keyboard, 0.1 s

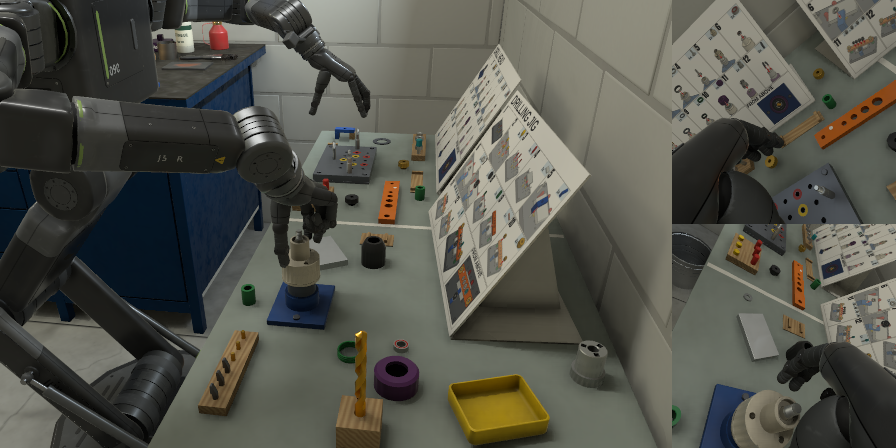R -60 420 743, 0 100 0, 47 0 88, 68, tips 15 5 124, 24 88 126, 7 88 125, -10 41 66, -21 39 59. L 2 362 1261, 0 100 0, -99 0 13, 96, tips 15 12 123, 21 -106 124, 4 -106 125, -13 -107 122, -28 -104 102. Base. Camera 1334, 0 46 89, 100 1 0

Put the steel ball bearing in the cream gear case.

R> d10 r14 s7 e1 x1 L> a1
